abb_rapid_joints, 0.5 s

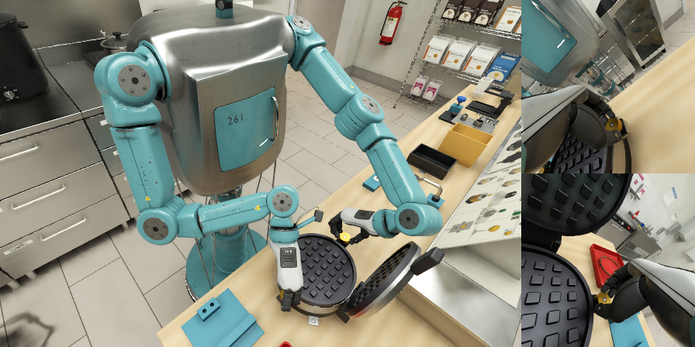R joints 23 12 -44 107 -20 -106 76, 445 -153 891, 6 -5 -100, 75 -65 7, 22, tips 16 26 124, 22 63 125, 4 65 125. L joints 71 -3 -81 28 95 -107 -141, 445 82 890, -7 -1 -100, 99 12 -7, 23, tips 15 -27 124, 22 -65 125, 4 -64 124. Torso joints 379. Base. Camera 578 -393 1495, -53 52 -67, 68 73 4
T_ROB_R: MoveAbsJ [22.8,12.3,-43.8,107.2,-20.2,-105.8,76.2], vmax, fine, tool0;
T_ROB_R: g_MoveTo 22.5;
T_ROB_R: Set_thumb [16.4,26.3,124.2];
T_ROB_R: Set_index [21.8,63.0,125.0];
T_ROB_R: Set_middle [3.9,64.6,125.0];
T_ROB_L: MoveAbsJ [70.7,-2.6,-80.5,28.4,94.6,-106.6,-140.9], vmax, fine, tool0;
T_ROB_L: g_MoveTo 23.1;
T_ROB_L: Set_thumb [15.0,-26.8,123.9];
T_ROB_L: Set_index [21.9,-65.2,124.9];
T_ROB_L: Set_middle [4.1,-64.5,124.0];
Set_torso [379.4];
Set_base [0.0,0.0,0.0];

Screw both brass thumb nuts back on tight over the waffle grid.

T_ROB_R: MoveAbsJ [22.8,31.6,-44.9,117.7,4.7,-79.4,51.2], vmax, fine, tool0;
T_ROB_R: g_MoveTo 36.2;
T_ROB_R: Set_thumb [15.3,18.4,123.6];
T_ROB_R: Set_index [21.9,72.8,125.0];
T_ROB_R: Set_middle [3.9,74.3,125.1];
T_ROB_L: MoveAbsJ [63.9,18.0,-71.9,59.4,102.0,-86.7,-98.4], vmax, fine, tool0;
T_ROB_L: g_MoveTo 36.2;
T_ROB_L: Set_thumb [15.7,-18.5,124.1];
T_ROB_L: Set_index [22.0,-73.0,125.0];
T_ROB_L: Set_middle [4.2,-73.2,125.0];
Set_torso [380.6];
